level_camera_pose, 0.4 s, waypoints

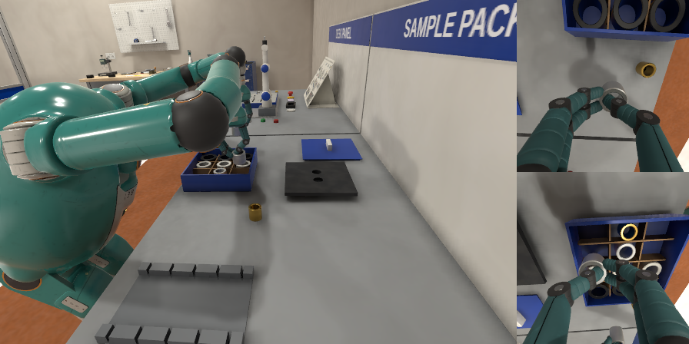R -89 294 760, -2 98 17, -100 -3 8, 0, tips 0 -7 145, 12 7 146, -12 8 146. L -82 285 1006, 0 100 0, -100 0 9, 0, tips 0 8 144, 12 -7 146, -12 -7 146. Base. Camera 1247, -2 43 90, 100 5 0
R478574440498598517400497508000t500500500i500500500m500500500 L480571501500600500400500509000t500500500i500500500m500500500 B500500500

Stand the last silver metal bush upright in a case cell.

R478574440498598518400497508000t500524486i500481490m500480489 Lt500478488i500519491m500518491
